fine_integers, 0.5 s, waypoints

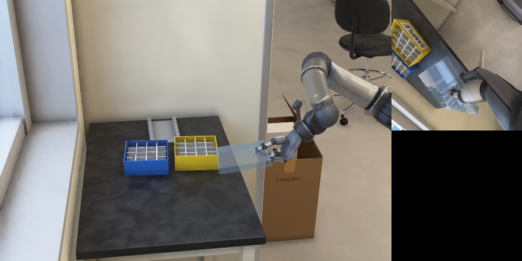R 574 -62 131, 98 -21 -4, -4 0 -100, 0, tips 13 36 104, 20 49 104, 5 46 105, -8 36 47. Base. Camera 1161 1134 845, -29 -85 -44, -95 32 0
57396,-6245,13075,-11312,13929,-13448,0,1308,3637,10371,1957,4856,10439,461,4625,10502,-817,3567,4675,0,0,0

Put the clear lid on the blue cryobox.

57196,-6272,13374,-11298,13902,-13470,52,1454,5195,9679,1916,4536,10360,430,3633,10006,-819,3541,4718,574,226,0
